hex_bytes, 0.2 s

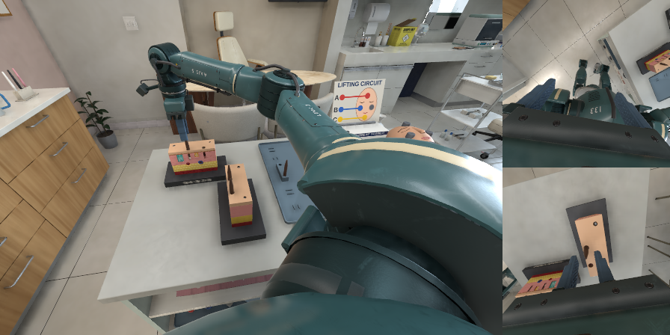R -208 315 540, 0 100 0, -19 0 98, 30. L -260 -10 -48, 0 100 0, 62 0 79, 110. Base. Head -52 40. Camera 1378, 0 64 77, 100 0 0

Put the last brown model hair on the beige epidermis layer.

7E27FE7A7800800800B91800800800800800800000800800800800800
